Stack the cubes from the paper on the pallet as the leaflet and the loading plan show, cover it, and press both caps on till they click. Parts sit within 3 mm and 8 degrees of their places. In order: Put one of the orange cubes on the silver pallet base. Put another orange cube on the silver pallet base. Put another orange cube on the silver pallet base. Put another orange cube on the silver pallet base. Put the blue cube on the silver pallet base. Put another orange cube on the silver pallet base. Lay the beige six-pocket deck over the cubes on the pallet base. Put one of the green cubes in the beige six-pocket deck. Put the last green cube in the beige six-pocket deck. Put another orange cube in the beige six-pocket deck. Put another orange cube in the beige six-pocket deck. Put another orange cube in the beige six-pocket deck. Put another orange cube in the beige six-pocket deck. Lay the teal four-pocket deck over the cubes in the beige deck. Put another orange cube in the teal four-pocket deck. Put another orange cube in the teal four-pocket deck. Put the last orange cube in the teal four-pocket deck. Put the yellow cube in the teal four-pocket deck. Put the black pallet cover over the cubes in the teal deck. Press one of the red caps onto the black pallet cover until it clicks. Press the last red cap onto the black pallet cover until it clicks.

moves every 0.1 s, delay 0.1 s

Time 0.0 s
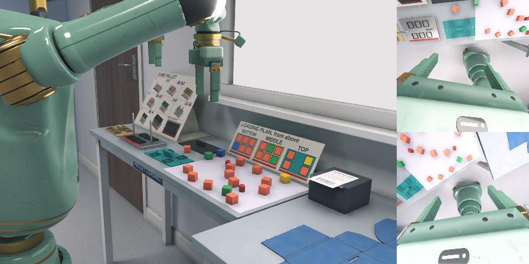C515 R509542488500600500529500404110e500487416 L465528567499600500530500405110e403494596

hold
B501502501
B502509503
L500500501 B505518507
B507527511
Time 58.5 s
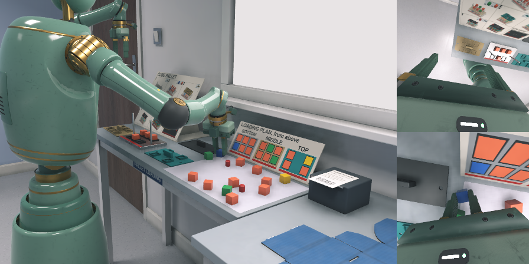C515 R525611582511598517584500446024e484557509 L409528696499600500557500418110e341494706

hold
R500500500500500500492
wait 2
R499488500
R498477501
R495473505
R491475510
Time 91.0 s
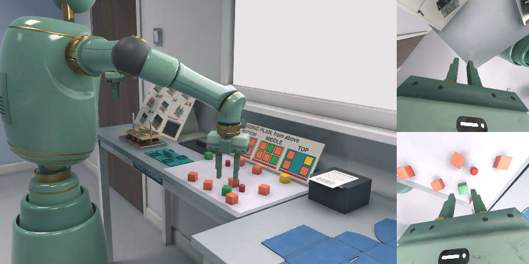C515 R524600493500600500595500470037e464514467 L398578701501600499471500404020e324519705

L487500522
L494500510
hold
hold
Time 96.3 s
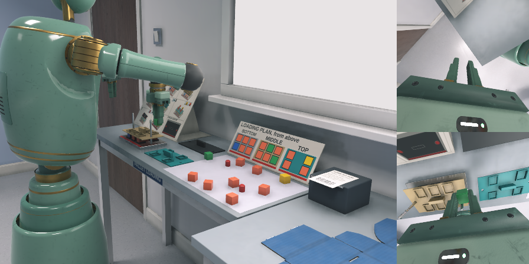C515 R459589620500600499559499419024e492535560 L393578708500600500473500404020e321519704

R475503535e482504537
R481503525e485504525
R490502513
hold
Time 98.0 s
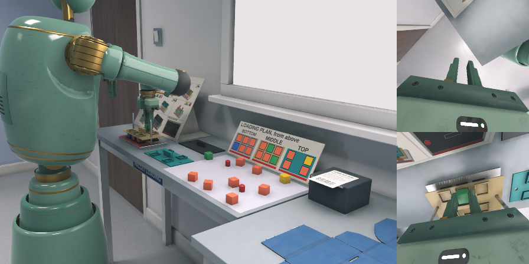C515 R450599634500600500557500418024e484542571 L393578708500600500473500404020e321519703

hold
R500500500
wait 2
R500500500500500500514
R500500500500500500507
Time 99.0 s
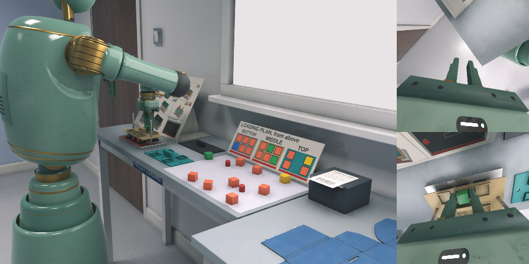C515 R450601634500600500557500418031e484543571 L393578708500600500473500404020e321519704

R505480495
R511482488
R521486478500501500506e515493476
R531491470500502500500e518497464
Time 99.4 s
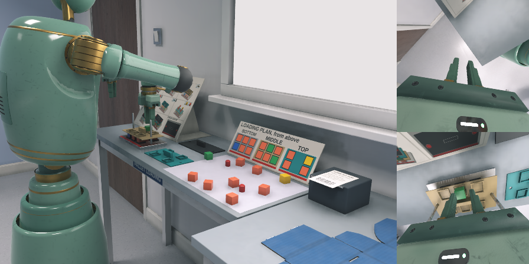C515 R453593631500600500556500417031e489538566 L393578708500600500473500404020e321519703

R537494464500503500500e519497455
R540497461500504500500e517497451
R541499460499504500500e513498450
R541500459499504500500e509498450
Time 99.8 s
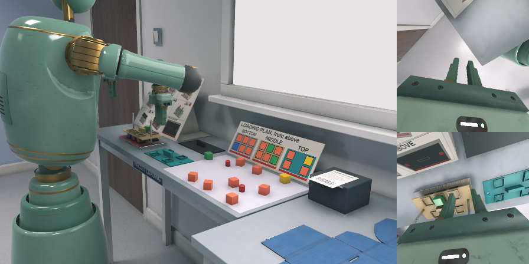C515 R466591618500600501553501415037e494537551 L393578708500600500473500404020e321519704

R541500460499504500500e505497450
R541500460500504500500e502497452
R541500460500504500500e499497454
R541501460499504500500e496497456
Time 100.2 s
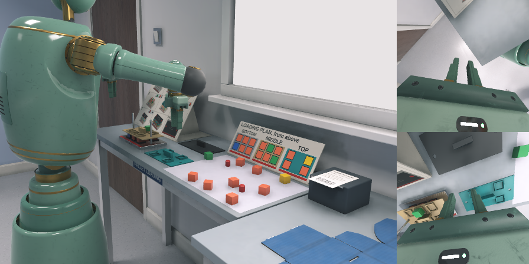C515 R484591601500600501548501412037e497536530 L393578708500600500473500404020e321519703

R541502460499504500500
R540504461500504500500
R537508464500504500500
R532512470500503499500
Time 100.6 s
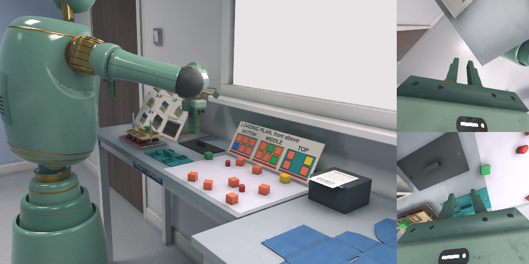C515 R501592585499600500543501410037e495535513 L393578708500600500473500404020e321519704

R524516477500502499500
R516520484
R509517491
R504509496
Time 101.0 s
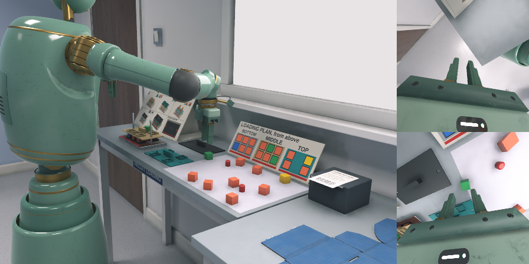C515 R512599574500600500540500409037e492536505 L393578708500600500473500404020e321519703

hold
hold
hold
hold
R500508500
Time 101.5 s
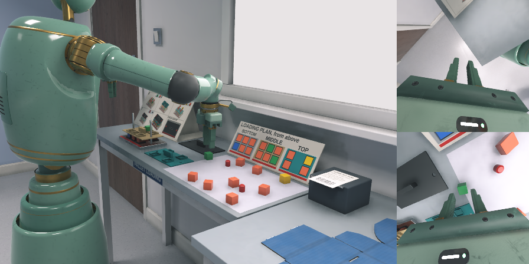C515 R513601573500600500540500409037e492537505 L393578708500600500473500404020e321519703

R500517501500499500500
R500520501
R500517500
R500513500500500500500
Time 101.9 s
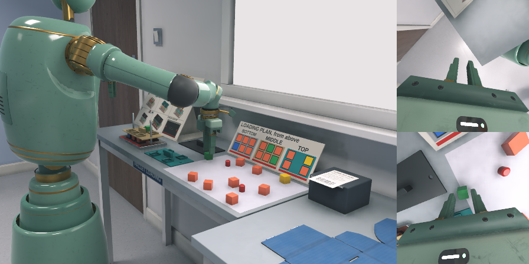C515 R513609574500600500541500409037e491541506 L393578708500600500473500404020e321519704

R499509500
R500505500
hold
hold
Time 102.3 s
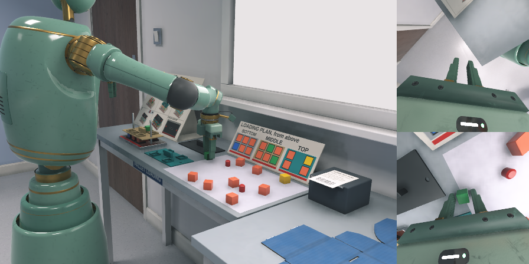C515 R513611574500600500541500409037e491542507 L393578708500600500473500404020e321519704

R499499500500500500481
hold
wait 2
R500499499500500500492
hold
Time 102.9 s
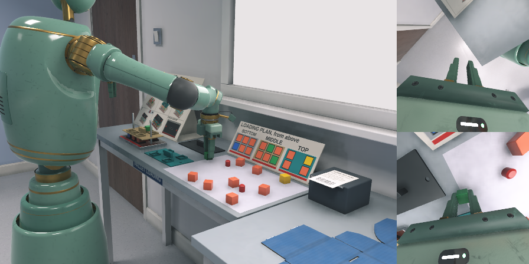C515 R513611574500600500541500409024e491542507 L393578708500600500473500404020e321519703

R500500500
hold
hold
R499487500
R498475500
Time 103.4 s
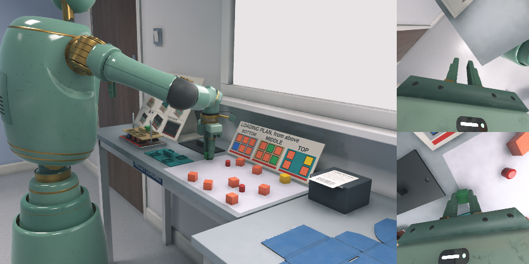C515 R513610574500600500541500409024e491541507 L393578708500600500473500404020e321519704

R496469500
R492470502
R485472504
R479475506
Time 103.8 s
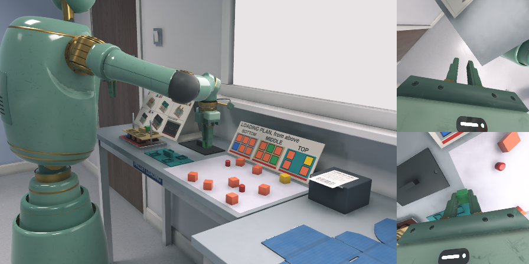C515 R511598574500600500541500409024e492537505 L393578708500600500473500404020e321519704

R473480507500499500500
R468485509
R461489512499497501500
R455493514499496501500
